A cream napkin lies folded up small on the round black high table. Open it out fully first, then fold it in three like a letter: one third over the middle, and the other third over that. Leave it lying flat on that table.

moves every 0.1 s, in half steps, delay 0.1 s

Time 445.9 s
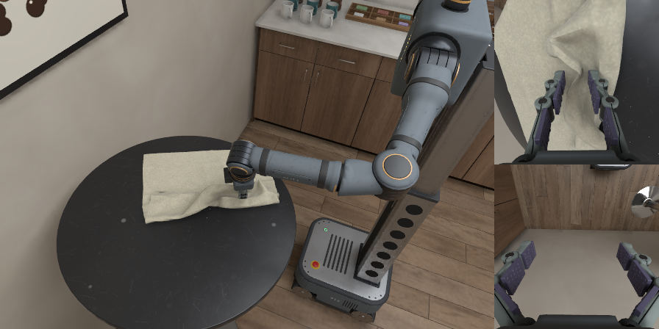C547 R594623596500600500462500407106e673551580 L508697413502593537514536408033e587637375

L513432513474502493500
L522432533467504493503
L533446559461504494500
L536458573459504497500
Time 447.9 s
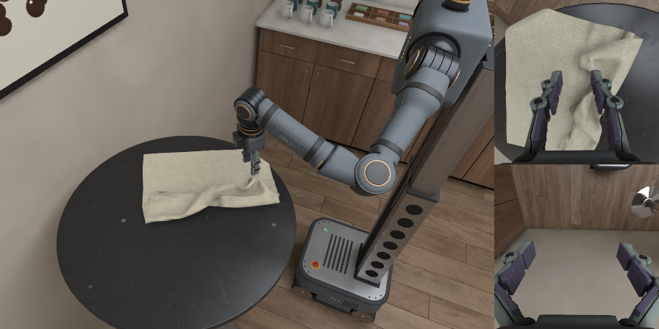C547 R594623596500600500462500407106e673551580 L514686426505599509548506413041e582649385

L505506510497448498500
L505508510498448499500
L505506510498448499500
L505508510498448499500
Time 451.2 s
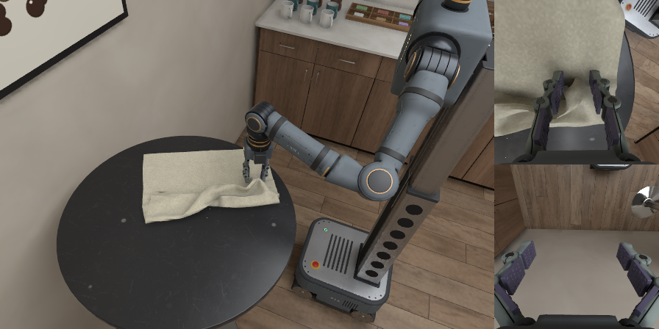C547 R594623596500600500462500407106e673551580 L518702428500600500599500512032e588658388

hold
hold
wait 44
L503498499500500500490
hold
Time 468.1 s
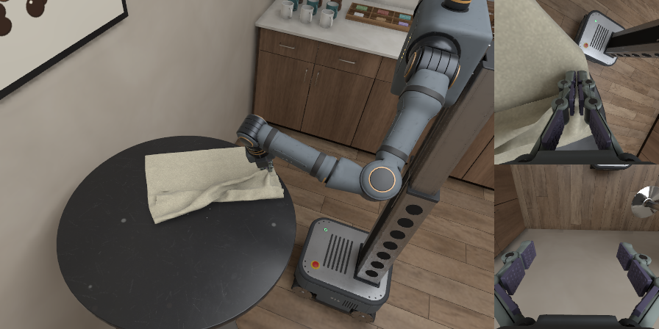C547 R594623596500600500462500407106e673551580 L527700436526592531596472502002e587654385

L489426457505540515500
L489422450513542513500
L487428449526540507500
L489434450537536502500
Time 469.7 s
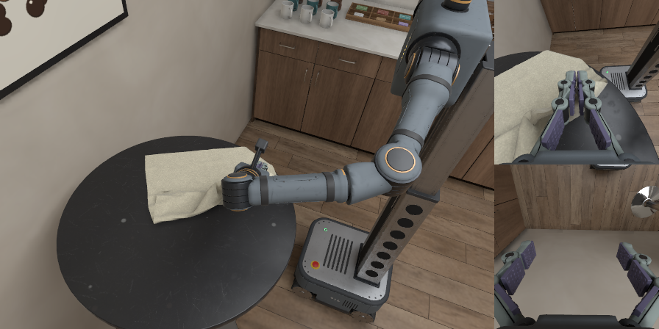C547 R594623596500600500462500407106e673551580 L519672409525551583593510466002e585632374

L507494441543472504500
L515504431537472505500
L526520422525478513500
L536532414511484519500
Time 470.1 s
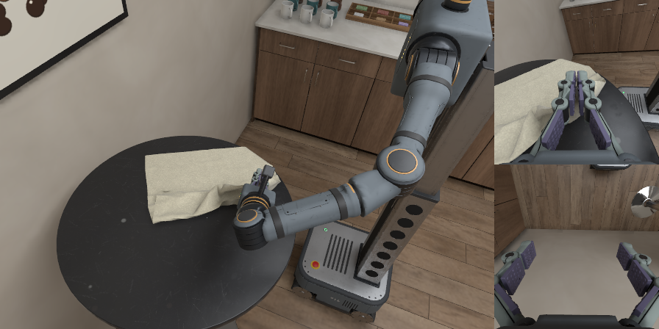C547 R594623596500600500462500407106e673551580 L520672398510530595597519484002e588632372

L543544414500490526500
L548550417492494528500
L548554429483504527500
L544552438474516526500
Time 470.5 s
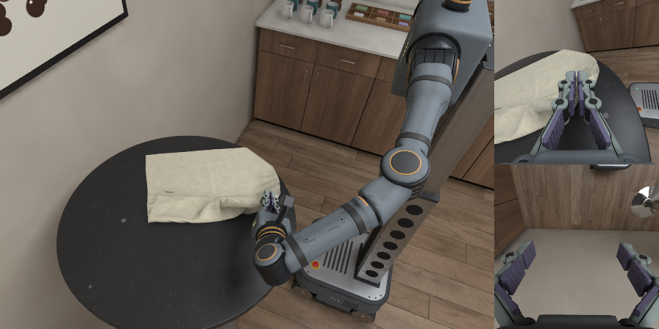C547 R594623596500600500462500407106e673551580 L526678387502530595595530488002e590632371

L538546451467526522500
L531540463463532517500
L526534471460536510500
L521528475461536506500
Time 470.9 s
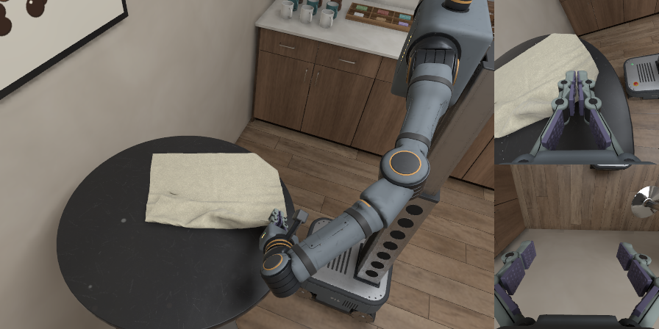C547 R594623596500600500462500407106e673551580 L531686379508545589589537473002e590632371

L515518484470528502500
L511510490
hold
hold
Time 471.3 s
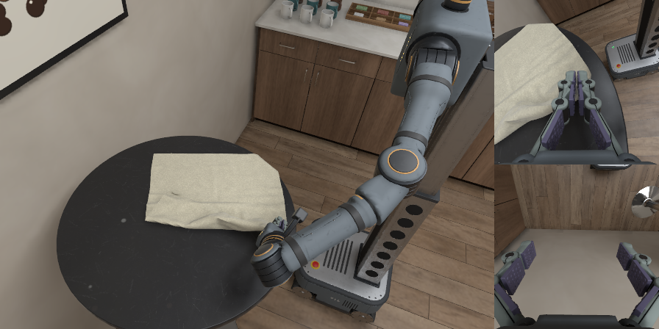C547 R594623596500600500462500407106e673551580 L533689376520558579583533455002e588632372

hold
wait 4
L504496505
hold
hold
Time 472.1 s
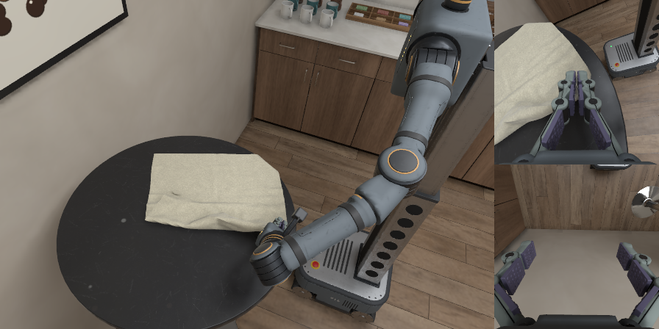C547 R594623596500600500462500407106e673551580 L533689376520558579583533455002e588632372

hold
hold
L511504483505492510500
L515510465509484520500
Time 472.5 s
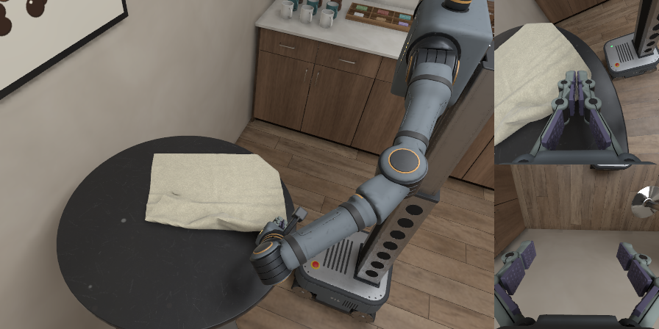C547 R594623596500600500462500407106e673551580 L533689376520558579583533455002e588631372

L523520446509478527500
L524526437505478529500
L525530435496484528500
L522534440491490525500
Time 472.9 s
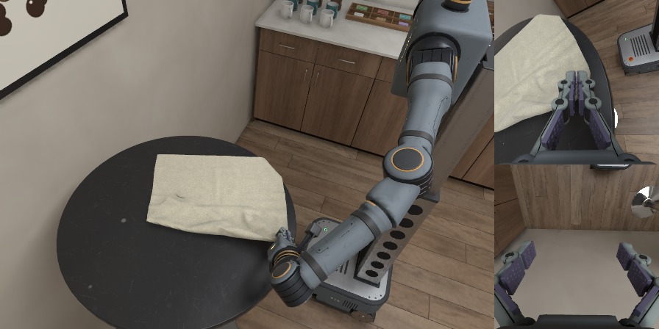C547 R594623596500600500462500407106e673551580 L536693368502557582581547465002e591630370

L520536446486498522500
L517538451485502516500
L514528466
L509518482492502505500
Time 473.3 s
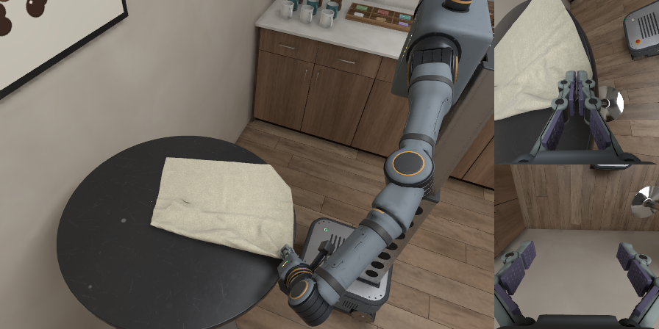C547 R594623596500600500462500407106e673551580 L538698360496561579577552463002e592632370

hold
hold
L504498500
hold
hold
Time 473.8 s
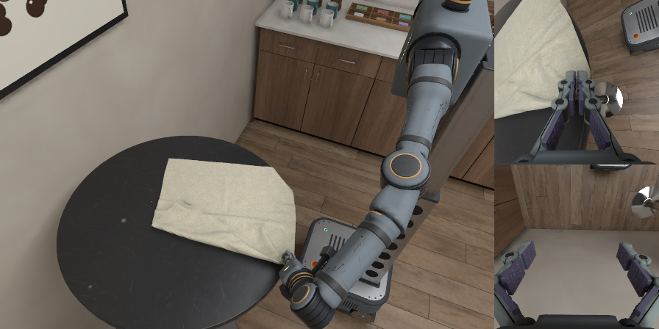C547 R594623596500600500462500407106e673551580 L538700359496563577576552462002e591634371

L499494494492506497500
L495490485480514494500
L490486475470520491500
L489484469464522489507
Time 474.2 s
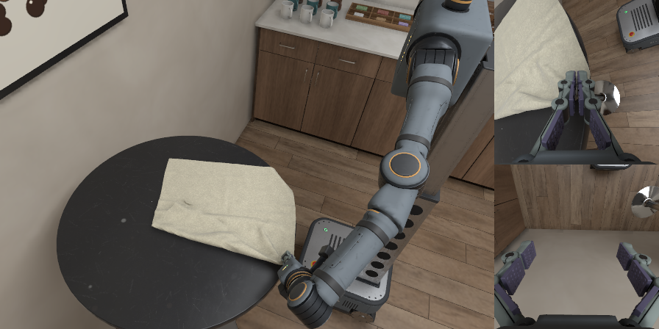C547 R594623596500600500462500407106e673551580 L538699357501568573575547454002e589633372

L491486470468518491500
L493488474474514495515
L495490478481510500500
L499490480486506500515
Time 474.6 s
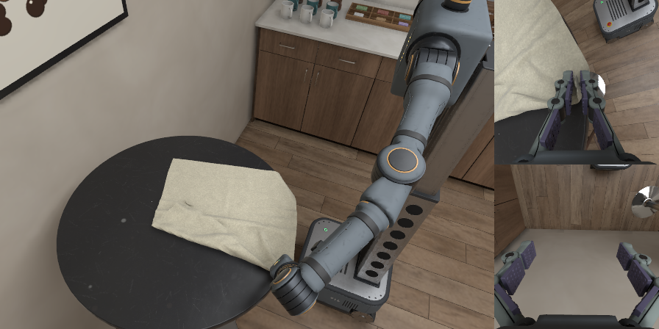C547 R594623596500600500462500407106e673551580 L536698353509577563573538443015e587631372

L499490480487504501500
L497488482486504500505
L494484484481508497500
L491476487472514492503
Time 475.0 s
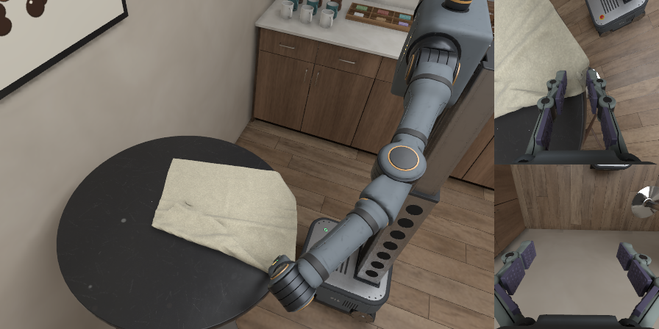C547 R594623596500600500462500407106e673551580 L535696349511582556571533437028e586629372

L486468489464520486500
L480460490459522483500
L461454501461520487500
L440448519464516496500
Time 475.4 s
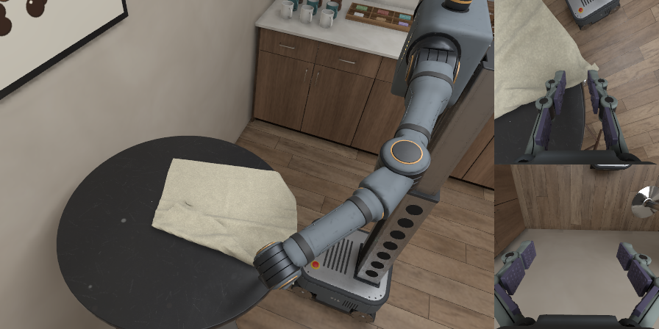C547 R594623596500600500462500407106e673551580 L532692348523590537566514426031e585625372

L418446540472512506500
L404448557479510515500
L397456572484510518500
L396466581484512521500
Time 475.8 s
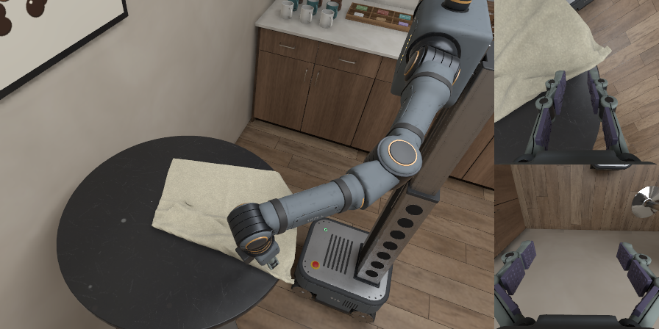C547 R594623596500600500462500407106e673551580 L521685353522594525561507421031e582627373

L397476591482516521500
L398486596480520520500
L400494600478524519500
L401500603478524519500
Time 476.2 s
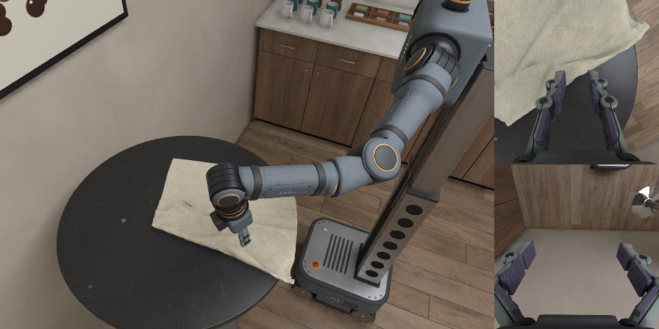C547 R594623596500600500462500407106e673551580 L503682368513598513552504415031e574635382

L404504605480526520500
L409510605483526520500
L413514606487526520500
L417518604490526520500
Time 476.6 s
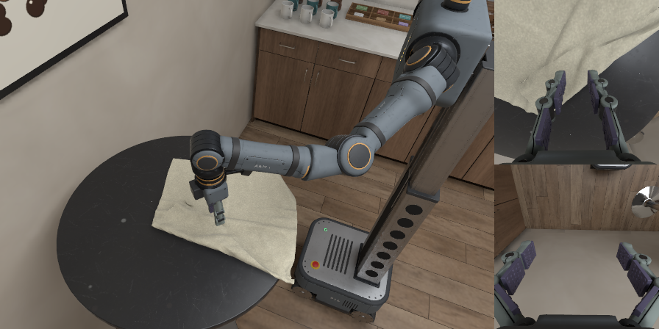C547 R594623596500600500462500407106e673551580 L488684383505600502540500408031e565641395

L419522600493526519500
L422528592493524519500
L423532586495524518500
L427534581496522517500
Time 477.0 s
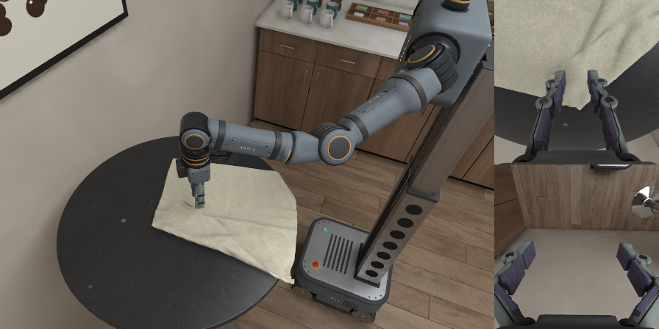C547 R594623596500600500462500407106e673551580 L476688397495600498528500404031e559643407

L442528565497518512500
L463518543497512508500
hold
hold
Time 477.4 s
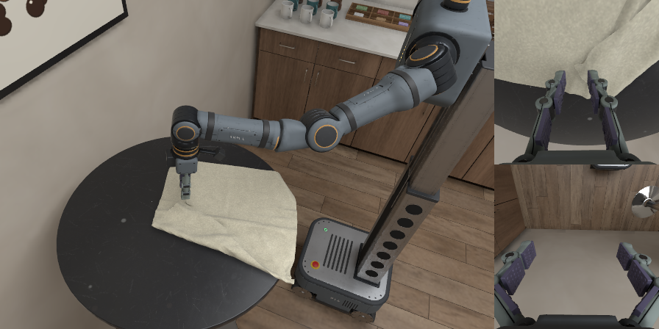C547 R594623596500600500462500407106e673551580 L468691406491600498521500402031e555642415

L503500499
hold
hold
hold
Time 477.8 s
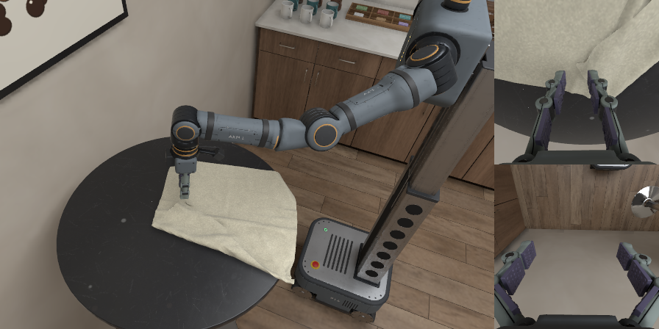C547 R594623596500600500462500407106e673551580 L468691406490599498520500402031e554642415

hold
hold
L504498498
L505498496
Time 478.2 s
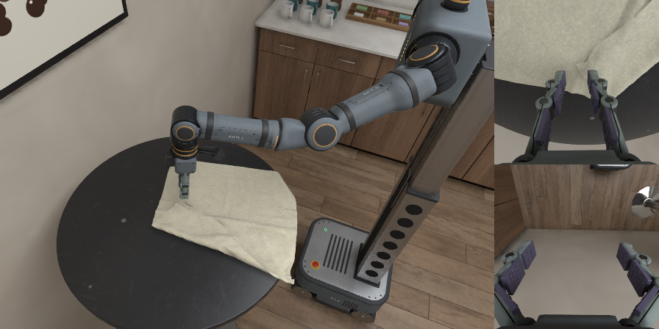C547 R594623596500600500462500407106e673551580 L468692406490599498520500402031e554642415

hold
hold
hold
L503500499500500500496
L500516496
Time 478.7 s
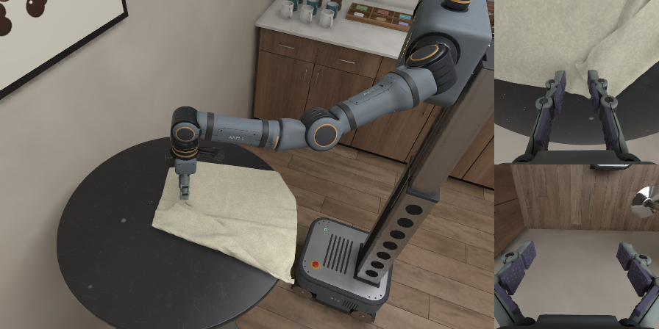C547 R594623596500600500462500407106e673551580 L468692405490599498520500402031e554642415

L496534491500500500494
L495544490
L496546491
L499538494
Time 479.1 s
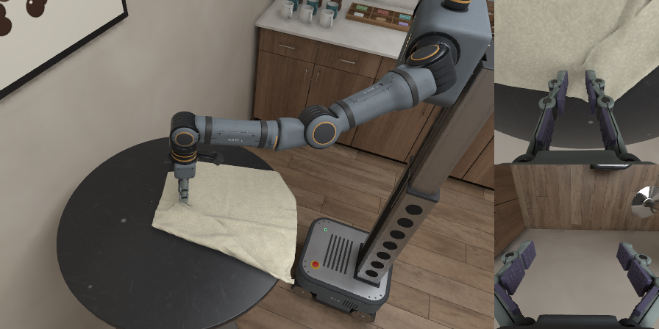C547 R594623596500600500462500407106e673551580 L467696404491600498520500402025e553640416

L500530496499500502492
L503518495
L504510493501500503490
L507502493
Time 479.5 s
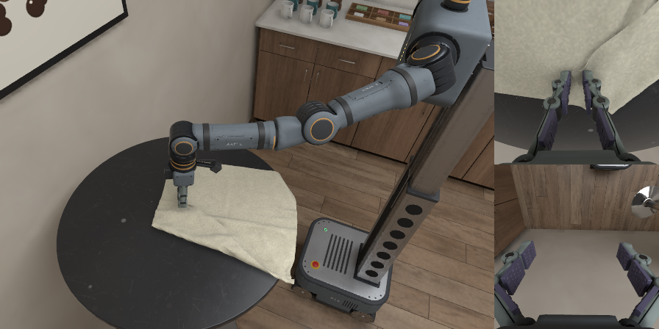C547 R594623596500600500462500407106e673551580 L466701403490599498520500402017e552639418

L507500493500500500494
L505498492500500500495
L505498492
hold
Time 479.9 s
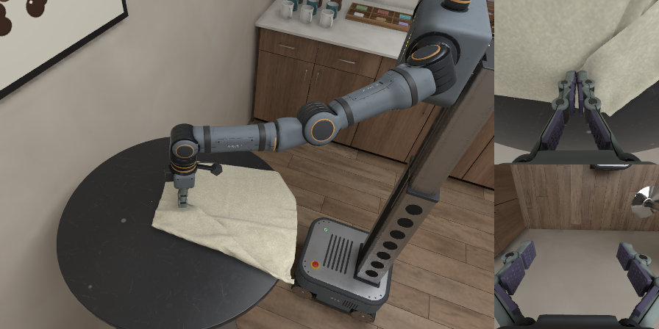C547 R594623596500600500462500407106e673551580 L466702402490599498520500402002e552639417

hold
hold
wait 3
L506498502
L508496503
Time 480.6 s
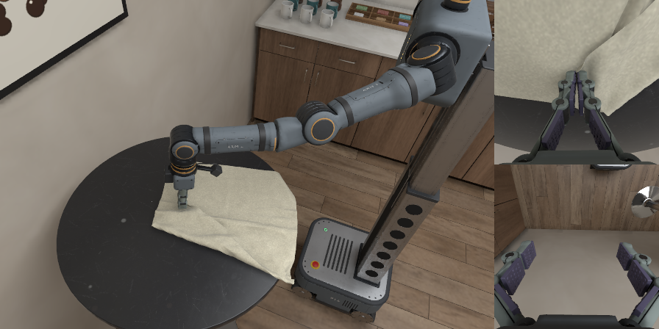C547 R594623596500600500462500407106e673551580 L466702401490599498520500402002e552638417

hold
hold
hold
hold
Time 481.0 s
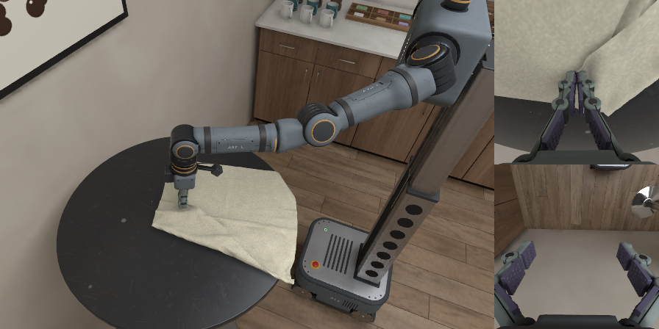C547 R594623596500600500462500407106e673551580 L467702401490599498520500402002e553639416

L504498500
L504496500
L502484497
L503470492
L500456488
L501452487
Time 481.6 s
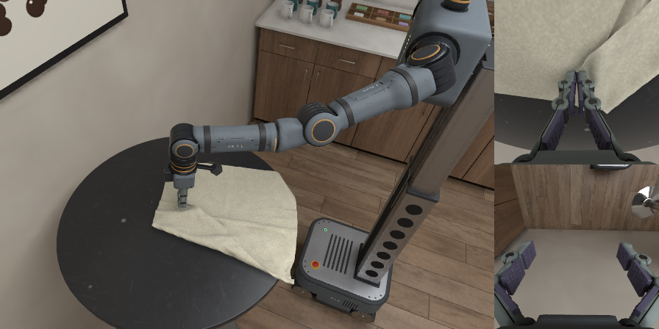C547 R594623596500600500462500407106e673551580 L466699400490599498520500402002e553638416

L500460488
hold
hold
L504494500
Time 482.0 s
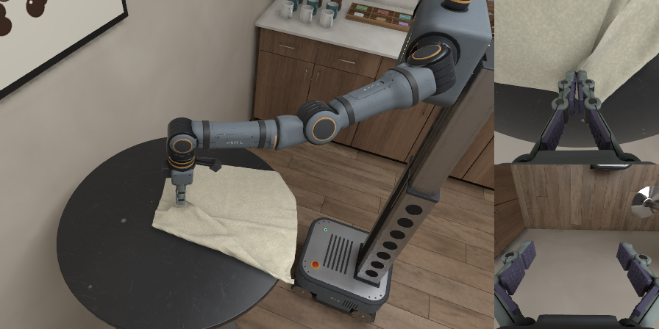C547 R594623596500600500462500407106e673551580 L466695399490599498520500402002e552636415

hold
hold
hold
L501468484501498510500
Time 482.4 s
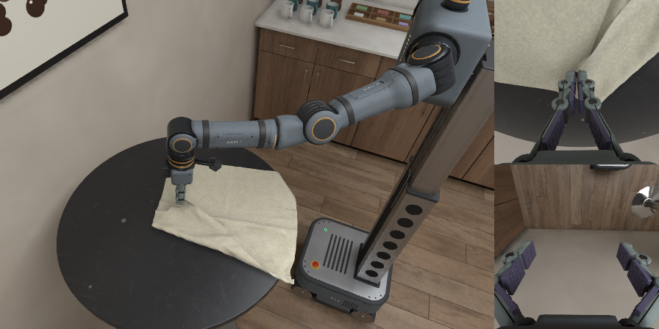C547 R594623596500600500462500407106e673551580 L466695399490599498520500402002e552636415

L497440465503496518500
L492414445504494527500
L493406434505492529500
L490408423505490534500
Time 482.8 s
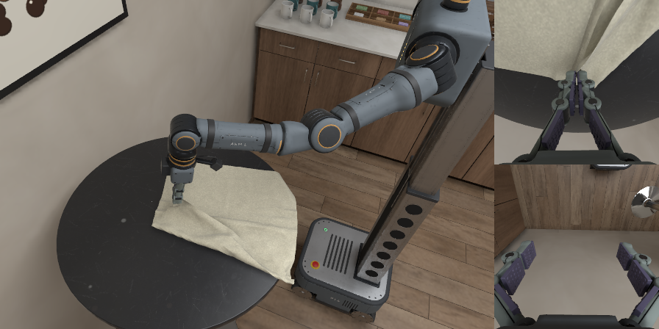C547 R594623596500600500462500407106e673551580 L465685393479598499522504403002e556639408

L488416411505488537500
L484430402506488539500
L483448394505488541500
L479476389502488544500
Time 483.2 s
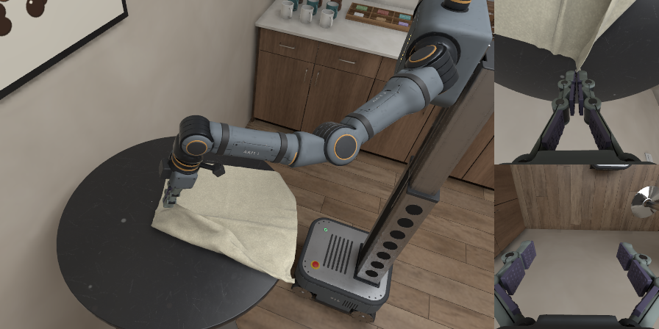C547 R594623596500600500462500407106e673551580 L462675381464593499527510404002e561638399

L477504388498490544500
L478534393494490543500
L477554402490490538500
L479572418487490535500
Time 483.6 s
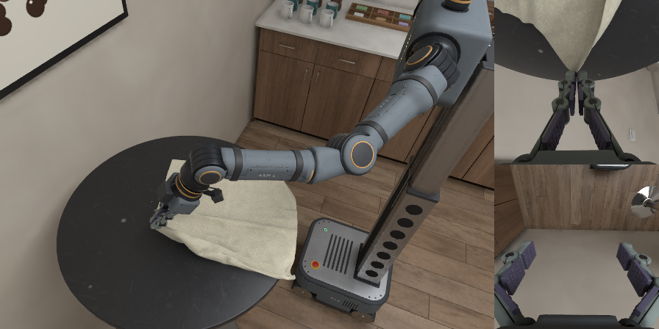C547 R594623596500600500462500407106e673551580 L458677363443582496529516406002e568638389

L479580429483488530500
L482584446482488524500
L488582456481486519500
L490580467480488513500
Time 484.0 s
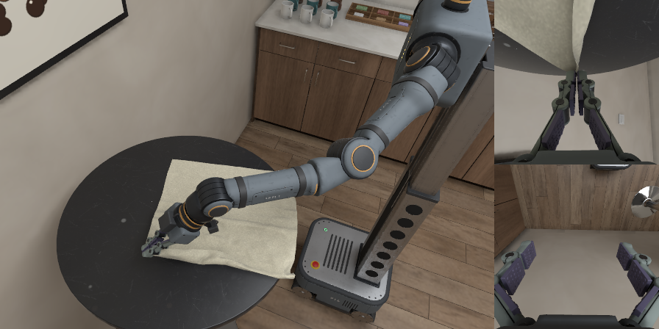C547 R594623596500600500462500407106e673551580 L454689353433573486533513406002e569641391

L493572477482488510500
L497554486485490505500
L500532496491494504500
L502514501
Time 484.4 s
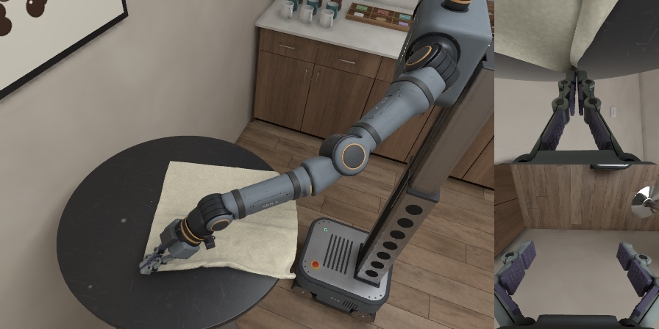C547 R594623596500600500462500407106e673551580 L453698349431568477537507408002e565643396

hold
hold
hold
hold
hold
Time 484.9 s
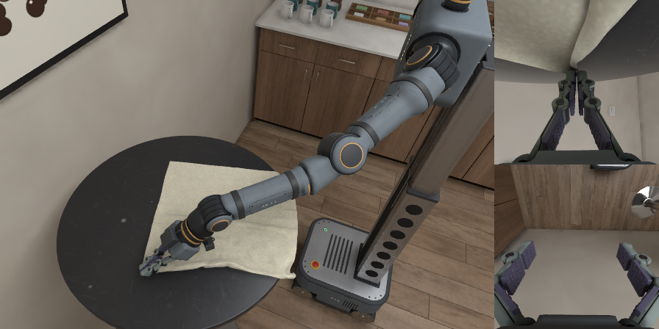C547 R594623596500600500462500407106e673551580 L453699349431568476538506408002e565643396

hold
L502496504
hold
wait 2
L506496499500500500507
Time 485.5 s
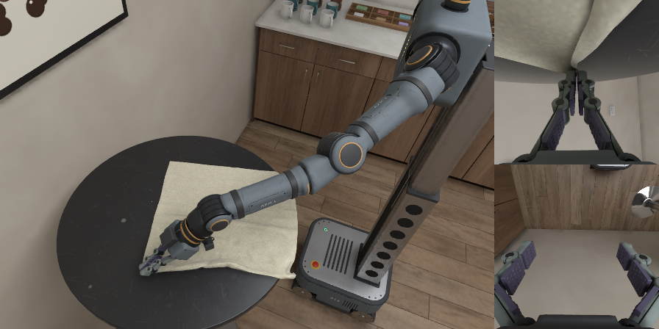C547 R594623596500600500462500407106e673551580 L453699350431568476538506408002e565643396

L507494497499498497515
L508494495
L509492494499498497515
L510486495500498496500
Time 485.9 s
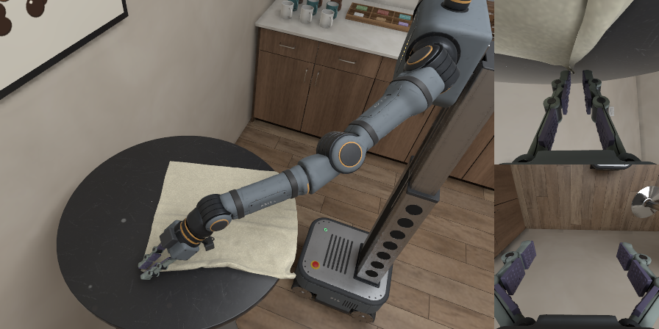C547 R594623596500600500462500407106e673551580 L453699349432569475539505408022e564642397

L516478494501500491504
L528458497504504483500
L544444498506508473500
L563442509508514465500
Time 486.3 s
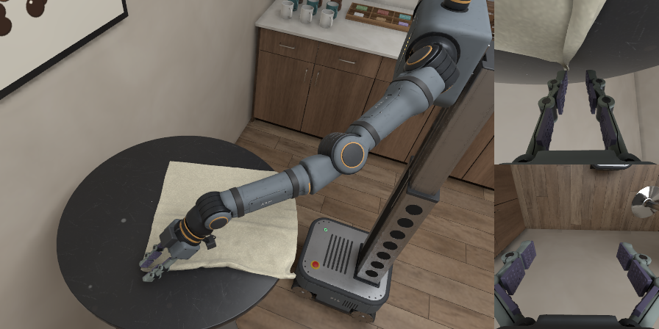C547 R594623596500600500462500407106e673551580 L456695348436574477538504408026e566641394

L579450517510522459500
L590462527510526454500
L594468532511530453500
L596476535510530452500
